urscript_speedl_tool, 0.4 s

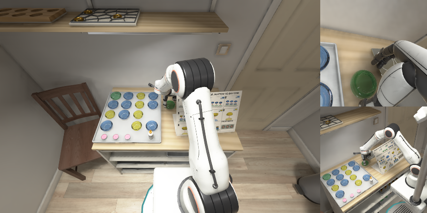R 82 772 692, 1 100 1, 64 -1 77, 104, tips 21 4 176, 33 129 178, 9 129 178, -14 57 94, -30 55 84. Base. Head 0 50. Camera 828, 0 77 64, 100 0 0

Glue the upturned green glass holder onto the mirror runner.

speedl(in_tool([-0.001, 0.005, 0.050, 0.00, 0.00, 0.00]), a=5)
rq_move(61)
set_thumb([0.000, 0.000, 0.000])
set_index([0.000, 0.000, 0.000])
set_middle([0.000, 0.000, 0.000])
set_ring([0.000, 0.000, 0.000])
set_little([0.000, 0.000, 0.000])
set_base([0.000, 0.000, 0.000])
set_head([0.00, 0.00])
